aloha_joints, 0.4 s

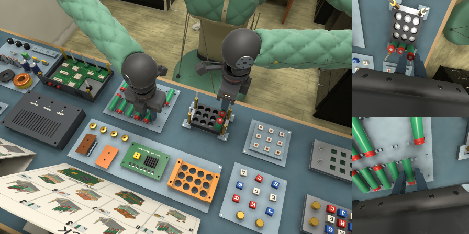R joints 112 26 -116 99 -72 72 -115, 781 -24 16, 0 1 -100, -1 100 1, 23. L joints 100 49 -90 114 98 -94 155, 698 194 89, 0 0 -100, -100 0 0, 17. Torso joints 455. Base. Camera 1134 222 698, -47 -21 -86, -38 93 -1
[1.747, 0.863, -1.576, 1.997, 1.717, -1.633, 2.713, 0.15, 1.958, 0.451, -2.020, 1.725, -1.262, 1.252, -2.002, 0.21, 0.455, 0.000, 0.000, 0.000]

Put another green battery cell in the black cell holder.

[1.748, 0.863, -1.575, 1.997, 1.717, -1.634, 2.713, 0.00, 1.956, 0.453, -2.021, 1.724, -1.263, 1.252, -2.005, 0.21, 0.455, 0.000, 0.000, 0.000]
